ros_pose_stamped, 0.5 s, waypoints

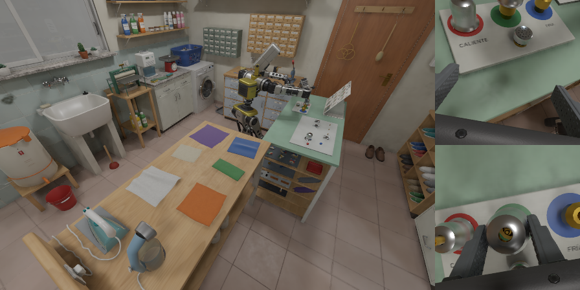R 508 -348 949, 18 -37 -91, -90 -44 0, 46. L 519 -142 952, -11 -77 -63, -99 14 0, 110. Base. Camera -1332 -1322 1797, 44 64 -63, 83 -56 1
right_pose: {position: {x: 0.5077, y: -0.3483, z: 0.9487}, orientation: {x: 0.831, y: -0.515, z: 0.180, w: 0.111}}
right_gripper: {position: 0.0464}
left_pose: {position: {x: 0.5193, y: -0.1418, z: 0.9516}, orientation: {x: 0.590, y: -0.683, z: 0.282, w: 0.325}}
left_gripper: {position: 0.1100}
base: {forward: 0.0000, left: 0.0000, turn_left: 0.000}

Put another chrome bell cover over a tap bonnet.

right_pose: {position: {x: 0.5069, y: -0.3494, z: 0.9378}, orientation: {x: 0.831, y: -0.515, z: 0.179, w: 0.110}}
right_gripper: {position: 0.0416}
left_pose: {position: {x: 0.5192, y: -0.1418, z: 0.9517}, orientation: {x: 0.590, y: -0.683, z: 0.282, w: 0.325}}
